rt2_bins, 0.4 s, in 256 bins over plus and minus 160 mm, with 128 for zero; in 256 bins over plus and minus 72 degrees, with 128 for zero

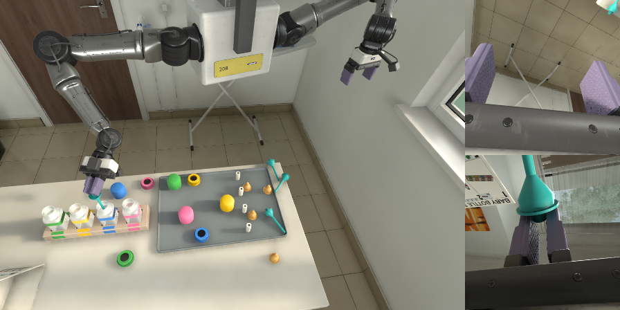R 356 -614 223, 82 -47 -32, 50 87 0, 12. L 355 346 429, 0 0 -100, 0 -100 0, 94. Base. Camera 932 -425 940, -58 30 -76, 40 92 5

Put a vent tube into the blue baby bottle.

0 129 128 88 128 128 128 235 128 128 128 128 128 128 0 128 128 128
